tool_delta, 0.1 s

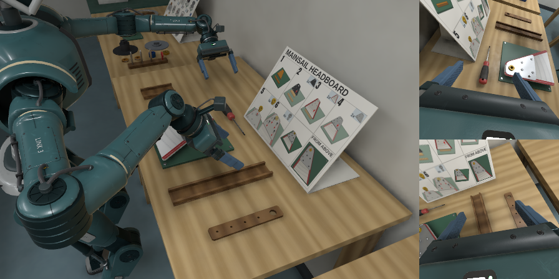R 51 512 591, 68 71 18, 25 0 -97, 110. L 42 547 1070, 31 61 -73, -92 1 -39, 110. Base. Camera 1541, 0 63 77, 100 0 0

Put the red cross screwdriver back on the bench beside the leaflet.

done
